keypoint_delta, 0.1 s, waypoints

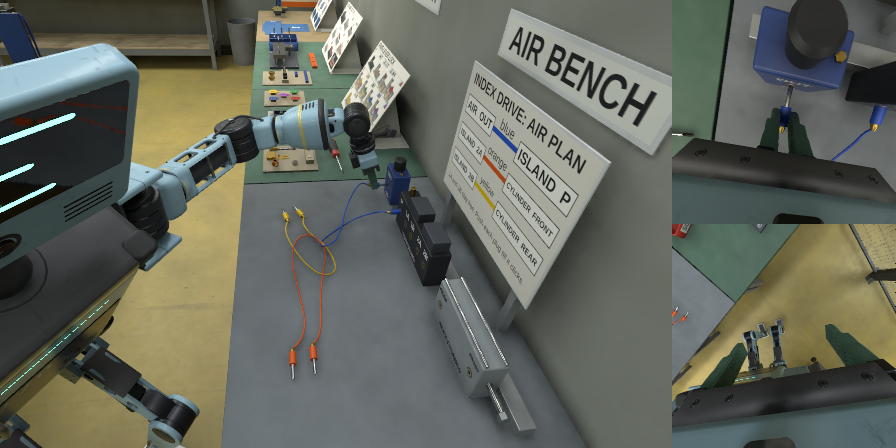R -257 295 -22, 0 100 0, -39 0 -92, 110. L 136 614 933, 32 95 6, 13 1 -99, 13. Base. Camera 672, 3 64 77, 100 -4 0

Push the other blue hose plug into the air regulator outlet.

R500500500 L519501505501498512503498488 B500500500
